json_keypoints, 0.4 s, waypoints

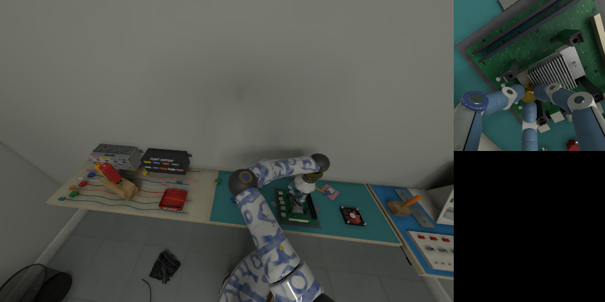R 510 26 55, 0 0 -100, -75 66 0, 12, tips 0 -15 146, 12 7 146, -11 7 145. Base. Head 25 45. Camera 14 186 754, 64 30 -71, 42 -91 0
{"arm": {"points": [510.0, 25.8, 174.5, 521.9, 15.6, 54.5, 497.7, 36.9, 54.6], "thumb": [0.0, -15.0, 145.8], "index": [12.0, 7.5, 145.5], "middle": [-11.4, 6.7, 145.2]}, "base": [0.0, 0.0, 0.000], "head": [0.438, 0.787]}

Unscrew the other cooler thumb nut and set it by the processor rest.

{"arm": {"points": [509.4, 25.3, 176.5, 519.7, 24.6, 56.5, 499.9, 27.9, 56.5], "thumb": [0.0, -0.2, 137.9], "index": [-6.1, -4.4, 133.5], "middle": [6.7, -2.9, 134.2]}, "base": [0.2, -0.7, 0.000], "head": [0.434, 0.787]}
